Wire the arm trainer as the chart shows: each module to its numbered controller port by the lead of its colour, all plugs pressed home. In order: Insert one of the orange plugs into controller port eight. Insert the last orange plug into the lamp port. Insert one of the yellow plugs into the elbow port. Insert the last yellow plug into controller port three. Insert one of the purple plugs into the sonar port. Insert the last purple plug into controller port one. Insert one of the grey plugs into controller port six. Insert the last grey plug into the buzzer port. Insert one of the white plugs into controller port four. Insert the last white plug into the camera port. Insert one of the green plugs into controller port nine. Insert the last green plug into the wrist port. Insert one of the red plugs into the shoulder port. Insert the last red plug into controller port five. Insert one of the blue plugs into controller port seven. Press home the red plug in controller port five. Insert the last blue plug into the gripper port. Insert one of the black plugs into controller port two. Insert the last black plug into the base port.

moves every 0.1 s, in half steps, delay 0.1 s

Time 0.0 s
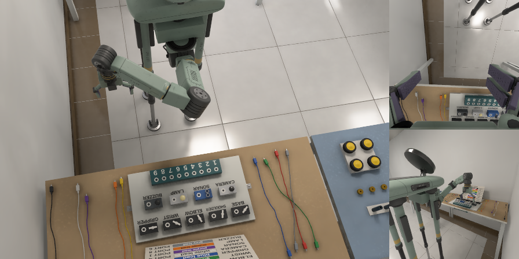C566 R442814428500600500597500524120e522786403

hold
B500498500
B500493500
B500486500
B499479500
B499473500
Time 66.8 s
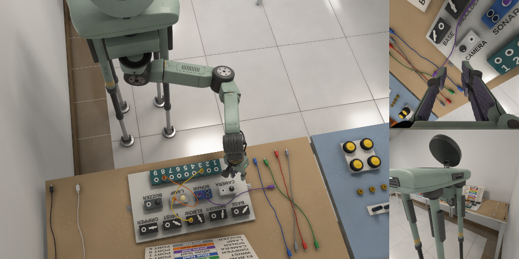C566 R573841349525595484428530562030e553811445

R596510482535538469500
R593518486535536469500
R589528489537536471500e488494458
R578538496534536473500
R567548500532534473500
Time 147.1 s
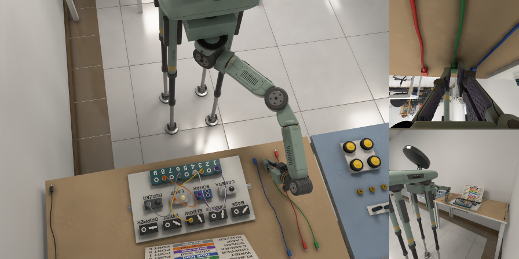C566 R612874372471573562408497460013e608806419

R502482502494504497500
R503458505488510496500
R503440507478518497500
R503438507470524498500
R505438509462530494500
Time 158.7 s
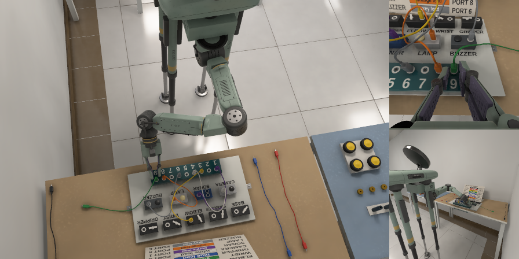C566 R483862358514569429402499480020e563801392

R496416526516500502500e509452509
R497406518512500502500e504420517
R499404508e503416521
R499412504
R500434500
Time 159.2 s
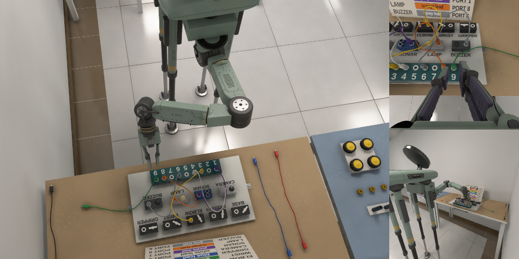C566 R482840363512577437402499480020e565785395

R500462498
hold
hold
hold
hold
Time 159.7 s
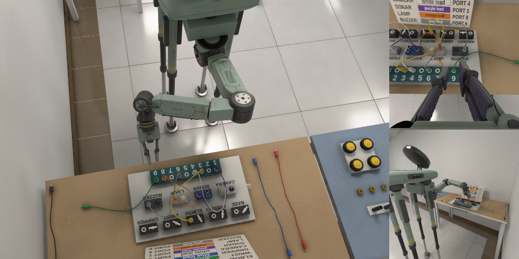C566 R482831363512577438402499480020e565781397

hold
B500497500
B500490500
R498500500 B499481500
B499476500
B499479500
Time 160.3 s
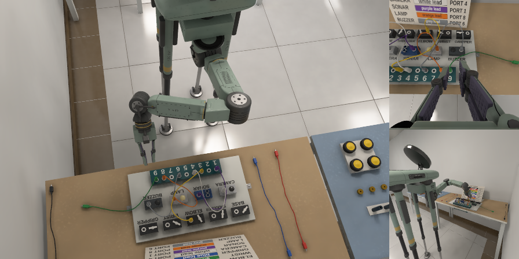C566 R477831362512577438402499480020e561781396

B500487500
hold
hold
hold
hold
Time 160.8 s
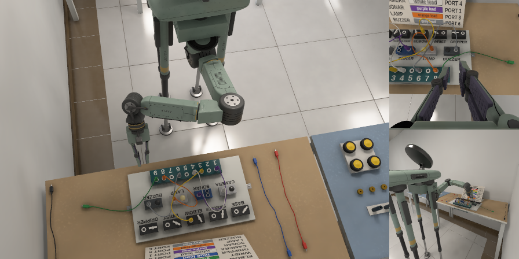C566 R472831361512577438402499480020e555781395

hold
R485506490507492509510
R470514481514484516500
R458520472521476523500
R448524468524472530500
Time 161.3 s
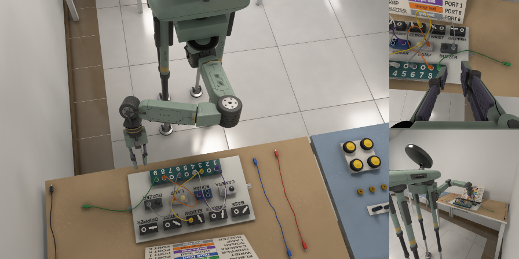C566 R468833359510582444404493472030e553783393

R443526463526468532500
R441526463525468534500
R437526460527466534500
R439526461527466534500
R437528460527466536500
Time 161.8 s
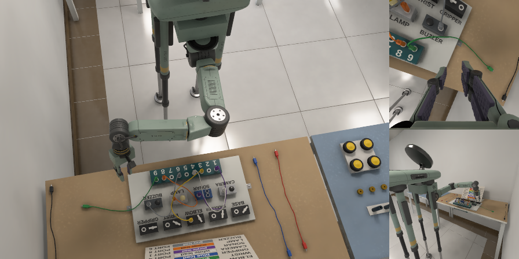C566 R453840349498595468422478441030e542795389

R437528460527466536500
R437526460527468536500
R437524460527466536500
R439524461525466536500
R437524460525466536500
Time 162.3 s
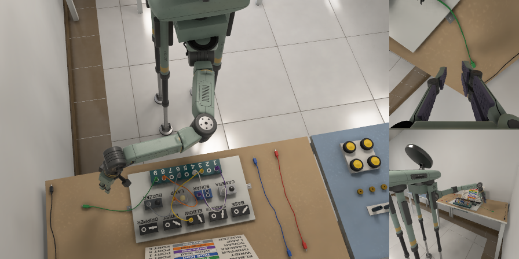C566 R436847338473596489453477415030e531807387

R435526458527466536500
R437524458527466536500
R439522461525466534500
R445520464522470531500
R454516469518474527500
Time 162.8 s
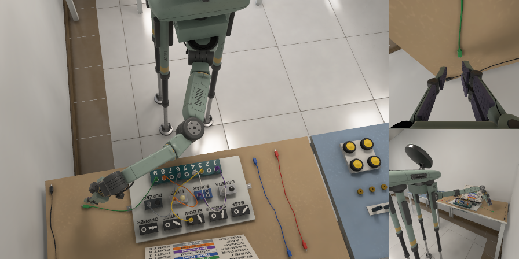C566 R419854328447585500487492401030e519817388

R467512477513480520500
R478504485508488513500
R491502493503494507500
R496500497
hold
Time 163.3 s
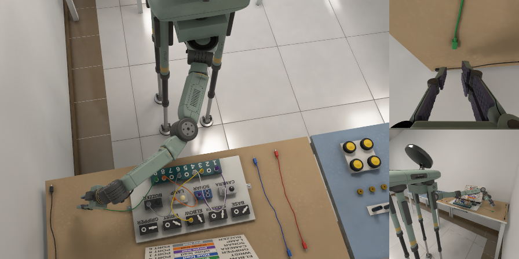C566 R413856323436577500500501400030e513820389

hold
R502518500498502502500
R502538500497506504500
R502552498497506504500
R502556498495506503500
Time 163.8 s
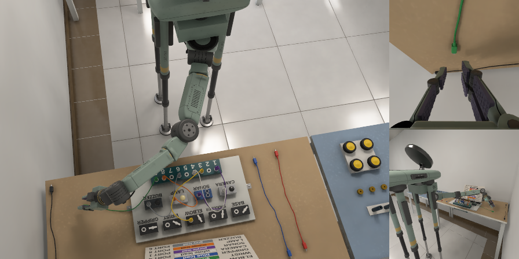C566 R413861323435576501498499400030e514823389

R502552500497506504500
R502546500
R500532500
R500522500498500500500
R500512500
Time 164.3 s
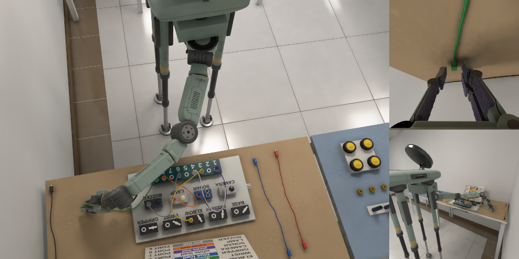C566 R414873323433574502495498400030e513830390

hold
hold
R500502500500500500470
hold
hold
hold
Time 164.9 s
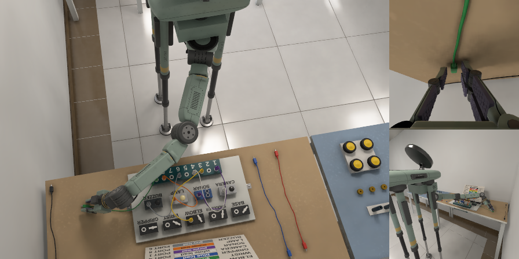C566 R414874323433574501495497400026e514830391

hold
hold
hold
hold
hold
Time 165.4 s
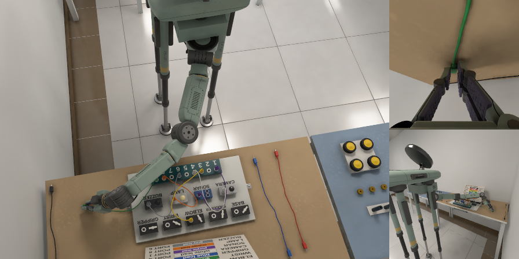C566 R414874323433574501495497400013e514830391

hold
R506476501497504495500
R514448502494508489500
R526422504486514482500
R537416508479520475500
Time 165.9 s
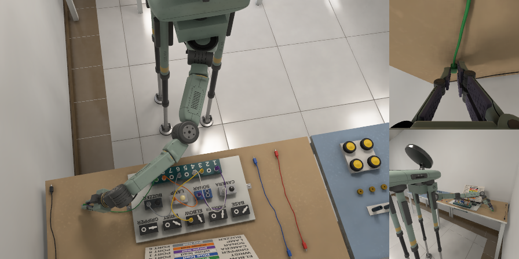C566 R415869323436577501492495400013e515827390

R547410507472526468500e516434490
R556414506471530463500
R568418504469532461500
R577436501469530461500
R588454495467530461500
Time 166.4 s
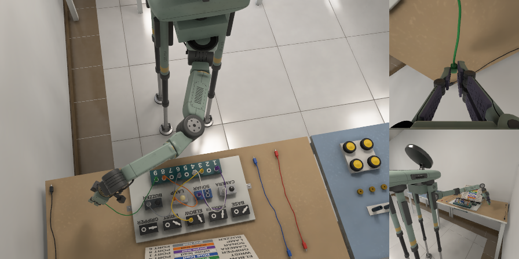C566 R428846325460591492465477409013e520810387

R601468489468532459500
R609476488468532459500
R611482486469532461500
R611486486469532461500
R612486484469530461500
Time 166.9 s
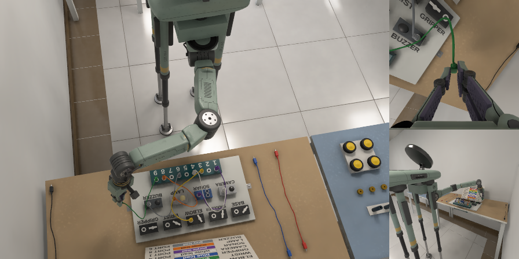C566 R454838323488595471432471432013e536799387

R606490483469530461500
R604496483469530461500
R598512478469530461500e577492524
R589528473469530461500
R571550468472526468500
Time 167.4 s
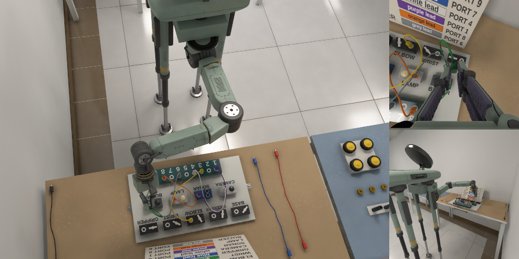C566 R483836318508583445409484462013e558793392

R556558464477520474500
R537556465485514482500
R523546469492510489500
R513528482497504495500
R507512493
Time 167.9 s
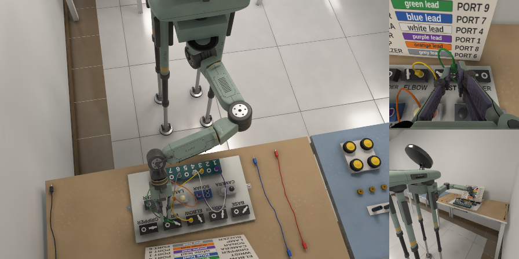C566 R496850309514569429402500480013e567797395

R500502498498500500500
R500502498
hold
R500500500
R500502500
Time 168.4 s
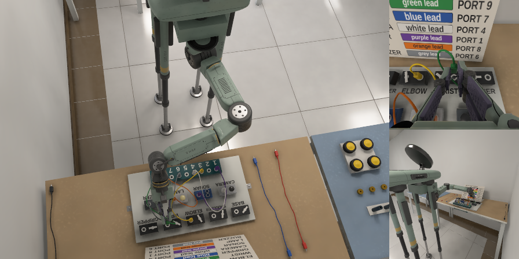C566 R497852308514568428402500481013e567798395

R500518500500500502500
R500536500499500506500
R502540500
R502534502
R500522502
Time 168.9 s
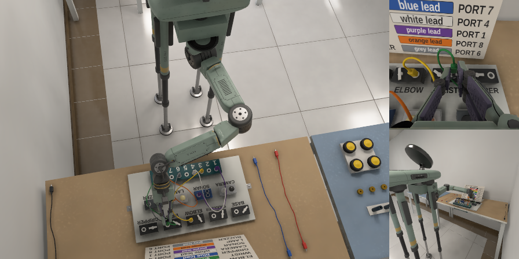C566 R497858308513568428402498481013e568802395

R498512500
hold
R500502500
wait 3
R500508500
R500514500
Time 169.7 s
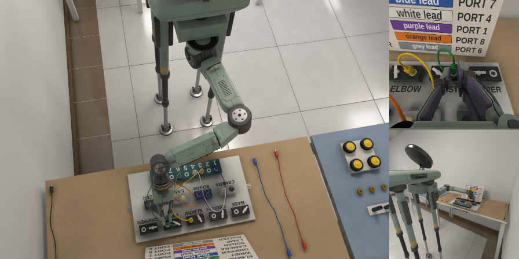C566 R497861308512568428402498481013e568804395

R500518500502500500500
R500520498
R500524498
R500526498504500501500
R500526498
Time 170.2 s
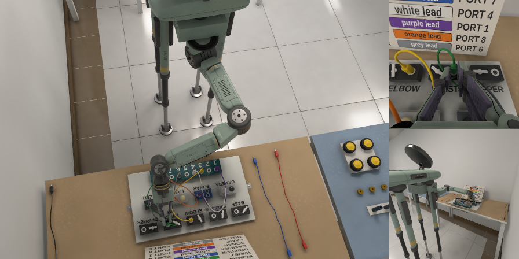C566 R497863308513568428402498481013e567806395

hold
hold
R500508500502500500500
R500500500502500500510
R500498500502500500507
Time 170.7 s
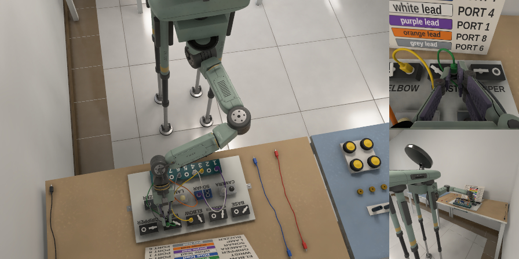C566 R497864308513568428402498481013e567806394

hold
hold
R499496504
R497478520502500500500
R494456538504500501500e511464508
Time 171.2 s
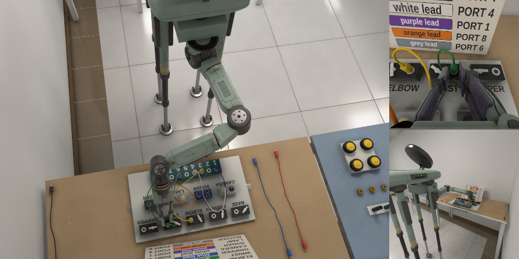C566 R497864308513568428402498481020e567806395

R497434548508500501500
R502420555514500502500
R518418557520500503500
R536424556524500503500
R559444551527500506500
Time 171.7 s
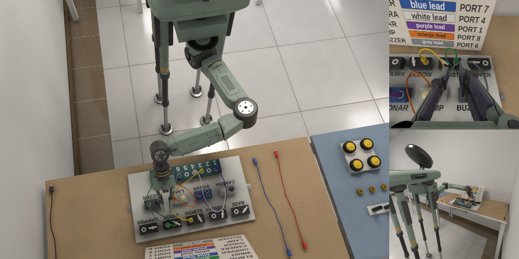C566 R498847321511575435402498481020e573794399

R580466548531500507500
R596486548534500505500
R606500550534500505510
R610506553533500507500
R612508553533500507500
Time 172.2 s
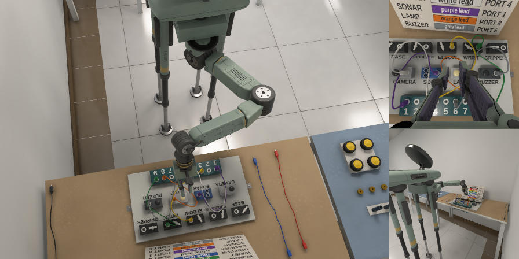C566 R519838334507590457402498481020e590790411

R612508553532500505500
R615508553534500505500
R613506553534500505500
R612506553534498505500e535516548
R613508555534498505500
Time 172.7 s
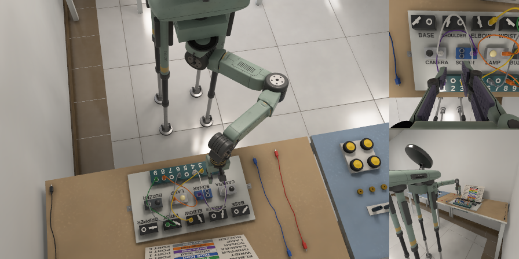C566 R548840349501599485402498481030e604793427

R611508555531500507500e526494546
R612506553532500505500e517462547
R612506553534500505500e508452540
R613506555534500505500e502450531
R612506553532500505500e501468522
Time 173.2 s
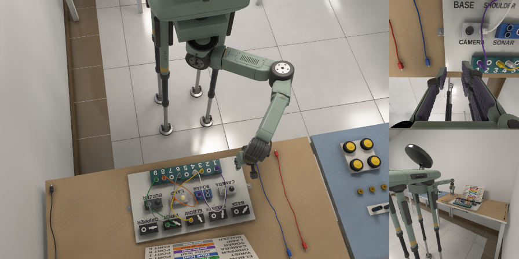C566 R578842363496599514402499480030e610789439

R612504553532500505500e499480510
R606508552532500505500e494484499
R600520547532500505500e490488486
R595532540532502505500e486500470
R582550530530502504500e482512457
